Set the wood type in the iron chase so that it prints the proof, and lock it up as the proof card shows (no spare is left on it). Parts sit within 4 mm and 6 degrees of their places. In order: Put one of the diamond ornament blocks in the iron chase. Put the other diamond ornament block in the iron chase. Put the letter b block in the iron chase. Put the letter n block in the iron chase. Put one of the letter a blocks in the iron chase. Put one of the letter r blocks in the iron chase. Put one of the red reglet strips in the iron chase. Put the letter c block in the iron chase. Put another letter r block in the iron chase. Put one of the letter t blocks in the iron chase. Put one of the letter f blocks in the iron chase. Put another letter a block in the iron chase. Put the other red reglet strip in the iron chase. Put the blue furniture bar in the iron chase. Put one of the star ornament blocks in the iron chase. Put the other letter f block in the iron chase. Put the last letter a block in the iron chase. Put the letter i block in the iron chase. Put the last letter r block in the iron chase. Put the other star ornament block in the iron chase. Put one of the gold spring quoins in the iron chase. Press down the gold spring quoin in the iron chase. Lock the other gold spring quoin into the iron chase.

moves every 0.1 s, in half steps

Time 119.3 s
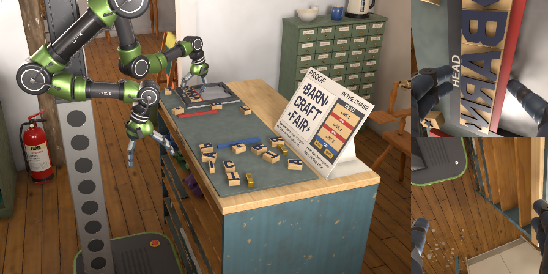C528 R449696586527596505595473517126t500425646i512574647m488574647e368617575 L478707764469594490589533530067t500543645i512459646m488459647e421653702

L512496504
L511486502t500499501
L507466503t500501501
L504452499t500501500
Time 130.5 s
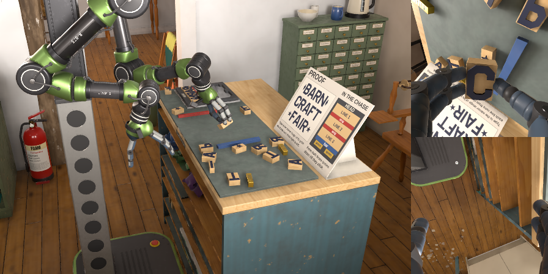C528 R449696586527596505595473517126t500425646i512574647m488574647e368617576 L513686640555579472458555572031t500525645i512477646m488477646e418654685

L486496603447412511500
L488498601449412514500
L489500600451414516500
L489500600451414516500
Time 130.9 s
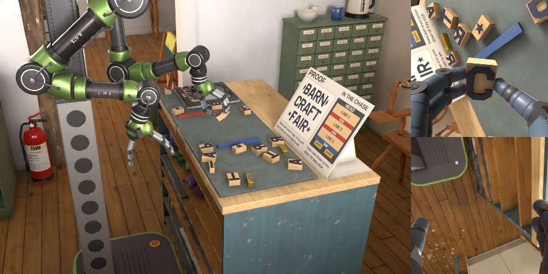C528 R449695586527596505595473517126t500425646i512574647m488574647e368617576 L511685657562575479428566523031t500525645i512477646m488477646e410655690

L488500601452414515500
L488496601452412515500
L488498601454412518500
L489500600455410522500
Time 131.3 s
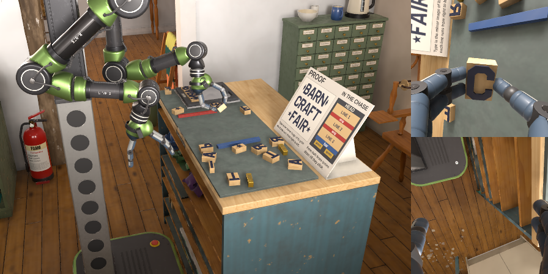C528 R449695586527596505595473517126t500425646i512574647m488574647e368617576 L509685675563577490425557466031t500525645i512477646m488477646e404654691

L491506599458408527500
L494508600459408532500
L494508600462406532500
L493510603462404532500
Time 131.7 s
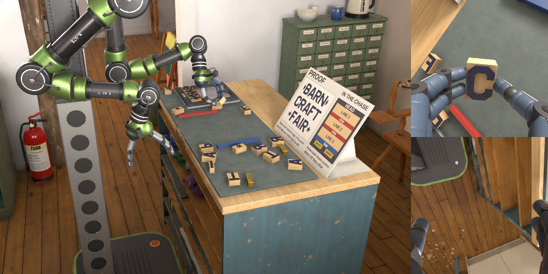C528 R449695586527596505595473517126t500425646i512574647m488574647e368617575 L508687693551586502450531419031t500525645i512477646m488477646e407655690

L490510602465402530500
L488512601467400526500
L488512601472406523500
L488516601477418523500
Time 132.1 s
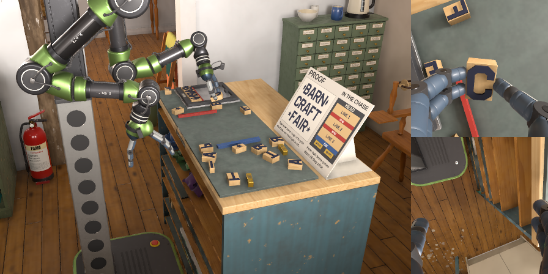C528 R449695586527596505595473517126t500425646i512574647m488574647e368617575 L506689710532594507501507400031t500525645i512477646m488477646e410655691

L489518603484436523500
L493522605489456524500
L494526604494472523500
L493526603495486522500
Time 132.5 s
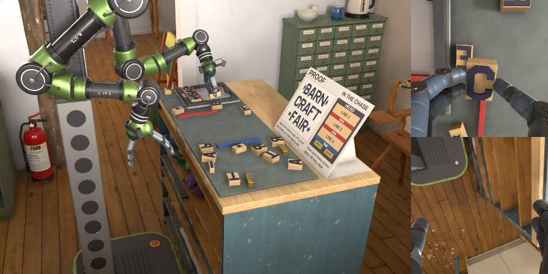C528 R449695586527596505595473517126t500425646i512574647m488574647e368617576 L504692726519598507529501404031t500525645i512477646m488477646e418654696

L493524595496494519500
L493522581495500518500
L495520561494500516500
L497522543494500516500
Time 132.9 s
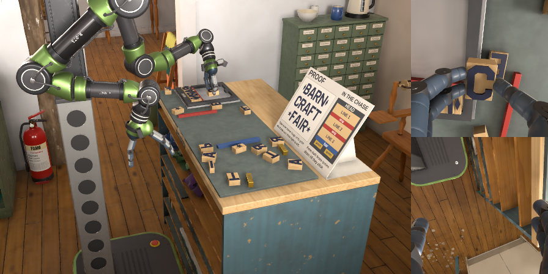C528 R449695586527596505595473517126t500425646i512574647m488574647e368617576 L503697743506600503533501405031t500525645i512477646m488477646e427652704

L498518526496500512500
hold
L499502503499500503500
hold
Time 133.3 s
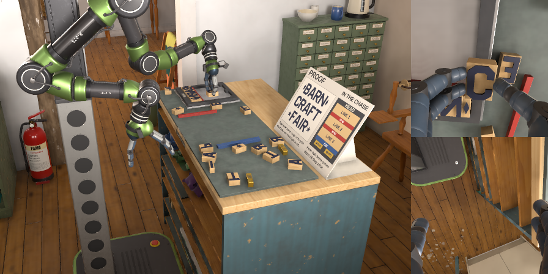C528 R449695586527596505595473517126t500425646i512574647m488574647e368617575 L502700746500600501533501405031t500525645i512477646m488477646e430651708

hold
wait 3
L499498496
hold
hold
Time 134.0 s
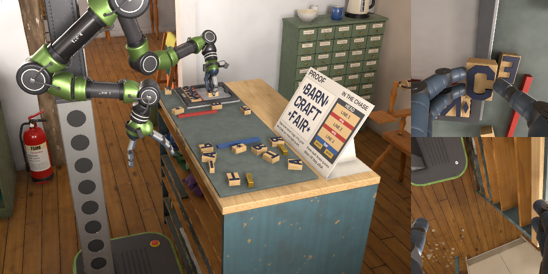C528 R449695586527596505595473517126t500425646i512574647m488574647e368617575 L502699746500600501533501406031t500525645i512477646m488477646e430651708

hold
hold
B500503500
B500513500
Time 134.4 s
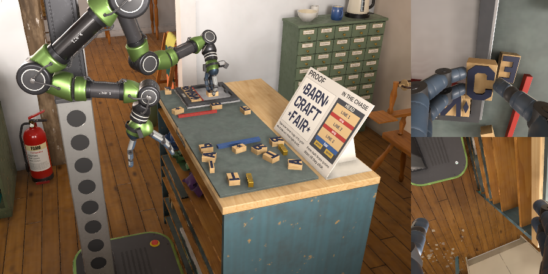C528 R449696586527596505595473517126t500425646i512574647m488574647e367617576 L502699746500600501533501406031t500525645i512477646m488477646e430651708

L498500501 B500527500
B500539500
L494504513497500499500 B500548500
B499553500
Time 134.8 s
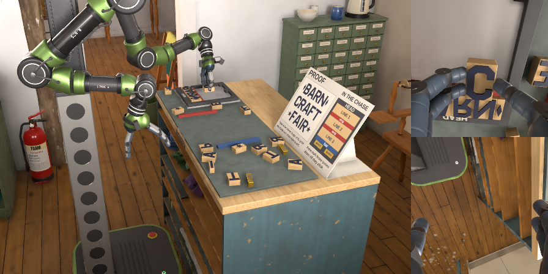C528 R443695604526596505595473517126t500425646i512574647m488574647e363617590 L497699764500600501533501406031t500525645i512477646m488477646e425651723

B499554500
B500550500
B500542500
B500531500
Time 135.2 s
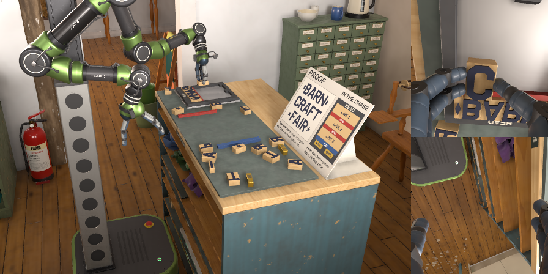C528 R437695625527596505595473518126t500425646i512574647m488574647e356617612 L490700785500600500533500406031t500525645i512477646m488477646e419651744

B500519500
hold
hold
hold
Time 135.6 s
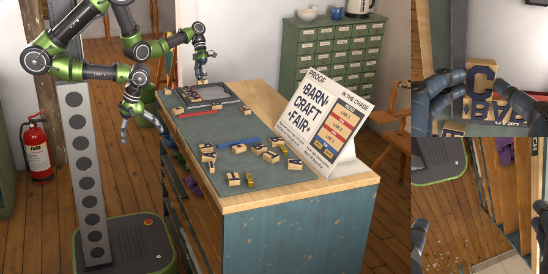C528 R436695628527596505595473517126t500425646i512574647m488574647e355618618 L489700787500600500533500406031t500525645i512477646m488477646e417651748

hold
hold
hold
hold
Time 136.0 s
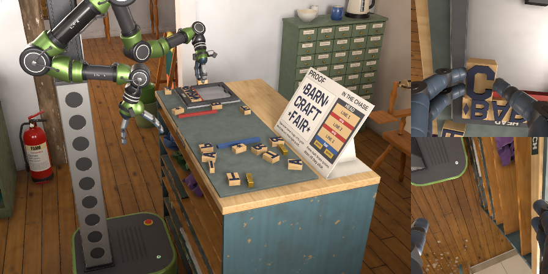C528 R436695627527596505595473517126t500425646i512574647m488574647e355617616 L489699786500600501533500406031t500525645i512477646m488477646e417651748

hold
hold
L501504497
L499510498
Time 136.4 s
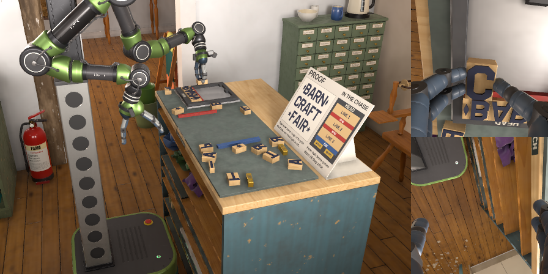C528 R436695627527596505595473517126t500425646i512574647m488574647e355617616 L490700787500600501533500406031t500525645i512477646m488477646e417651749

L499510498
hold
L499502498
hold
hold
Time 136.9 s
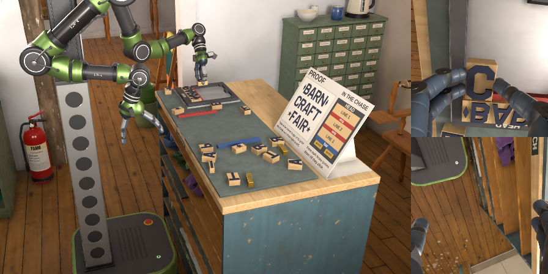C528 R436695627527596505595473517126t500425646i512574647m488574647e355617616 L489701787500600501533500406031t500525645i512477646m488477646e417651748

hold
L497500502
L494504506500502500500
L494506506
L497508502
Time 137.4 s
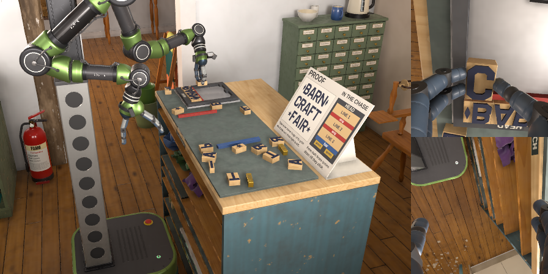C528 R436695627527596505595473517126t500425646i512574647m488574647e355617616 L489702787500600500532500405031t500525645i512477646m488477646e417651749

L497514499
L499520498
L499524498
L499522498
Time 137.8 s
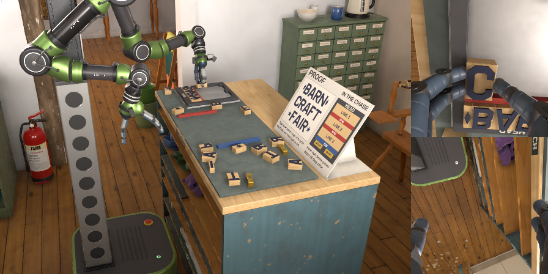C528 R436695627527596505595473517126t500425646i512574647m488574647e355617616 L489705787500600500532500405031t500525645i512477646m488477646e417651749

L498518501
L498516504
hold
hold
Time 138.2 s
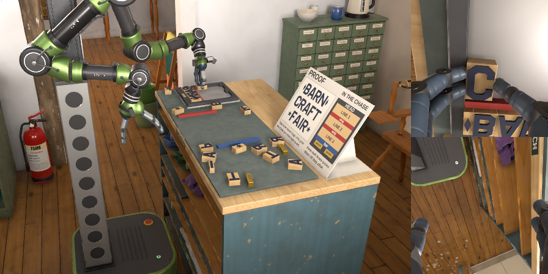C528 R436695627527596505595473517126t500425646i512574647m488574647e355617616 L489708788500600500532500405030t500525645i512478646m488478646e417650749

hold
hold
L500500500
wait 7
Lt500493499i500505499m500506499
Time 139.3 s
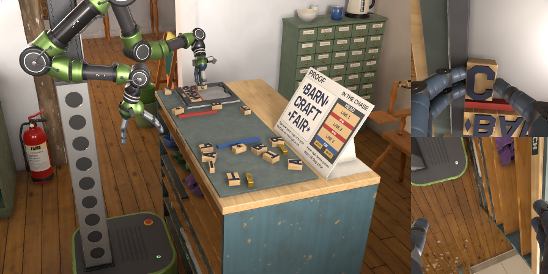C528 R436695627527596505595473517126t500425646i512574647m488574647e355617616 L489708788500600501532501405030t500525645i512478646m488478646e417650749

Lt500498500i500502500m500502500
Lt500501500i500499500m500499500
Lt500502500i500498500m500497500
Lt500502499i500497500m500497500
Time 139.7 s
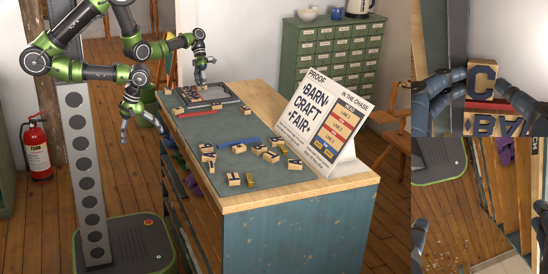C528 R436695627527596505595473517126t500425646i512574647m488574647e355617616 L489708788500600501532501405034t500527645i512477646m488477646e417650749

Li500497500m500497500
hold
Lt500499500i500497500
L499498498t500499500m500498500
L497490499
